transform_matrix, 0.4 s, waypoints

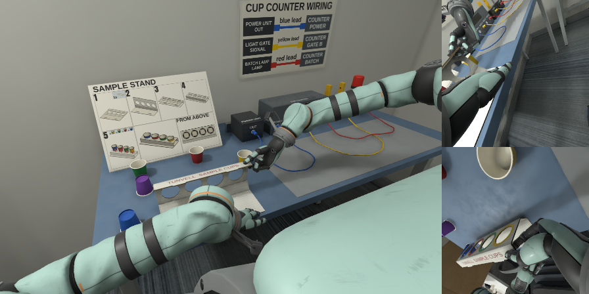R 483 -53 96, -9 100 1, -12 0 -99, 0, tips 13 33 104, 14 43 104, 6 38 53. L 330 31 -4, -11 -5 -99, -69 72 4, 25, tips 46 -87 62, 22 -120 81, 3 -129 85. Base. Camera 53 185 444, 80 -31 -51, -38 -93 -4
right matrix: 0.988 -0.123 -0.088 0.483 0.089 -0.001 0.996 -0.053 -0.123 -0.992 0.010 0.096; gripper: 0.000; thumb: 0.013 0.033 0.104; index: 0.014 0.043 0.104; middle: 0.006 0.038 0.053
left matrix: -0.713 -0.693 -0.111 0.330 -0.692 0.720 -0.054 0.031 0.117 0.039 -0.992 -0.004; gripper: 0.025; thumb: 0.046 -0.087 0.062; index: 0.022 -0.120 0.081; middle: 0.003 -0.129 0.085
base: 0.000 0.000 0.000

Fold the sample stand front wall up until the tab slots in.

right matrix: 0.983 0.140 -0.118 0.463 0.119 0.000 0.993 -0.054 0.139 -0.990 -0.017 0.093; thumb: 0.016 0.057 0.091; index: 0.019 0.020 0.091
left matrix: -0.708 -0.691 -0.143 0.330 -0.695 0.719 -0.030 0.033 0.124 0.078 -0.989 -0.010; gripper: 0.010; thumb: 0.047 -0.088 0.063; middle: 0.001 -0.117 0.097
